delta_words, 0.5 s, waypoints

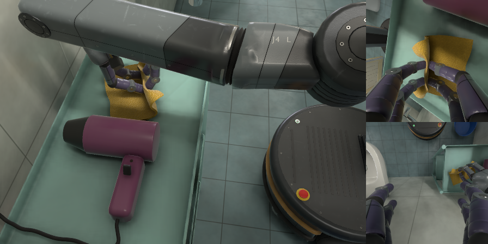R -86 256 729, 0 100 0, -15 0 -99, 151, tips 22 -87 176, 22 87 176, -22 87 176, -22 -87 176. L -92 516 497, 33 94 8, -91 34 -23, 0, tips 22 10 174, 22 -9 174, -22 -10 174, -22 9 174. Camera 1356, -1 81 59, 100 1 0

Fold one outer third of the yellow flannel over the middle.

R right 0 L left 8 down 5 near 2 tipaway 2 tipright 7t500480490i500528484m500530483r500471484
